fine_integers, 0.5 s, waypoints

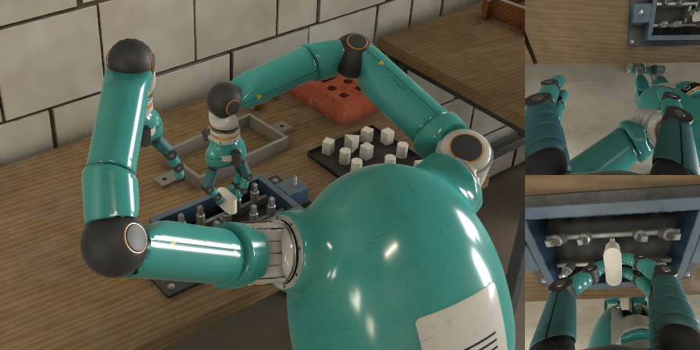R 410 96 952, 0 -1 -100, 6 -100 1, 17, tips 0 -16 144, 12 18 146, -12 18 146. L 244 365 1184, 0 0 -100, 0 -100 0, 126, tips 0 75 145, 12 -74 147, -12 -74 147. Base. Camera -869 859 2059, 68 -45 -58, -54 -84 2
41027,9629,95154,31318,996,-61,1699,0,-1646,14449,1152,1762,14577,-1152,1763,14571,24390,36530,118449,31409,-1,2,12610,0,7515,14544,1151,-7409,14653,-1151,-7409,14653,0,0,0

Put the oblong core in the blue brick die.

41038,9646,94330,31353,1006,-48,243,0,220,13604,1151,276,13998,-1151,280,13999,24391,36552,118446,31407,0,12,12610,0,7515,14544,1151,-7409,14653,-1151,-7409,14653,5,33,3
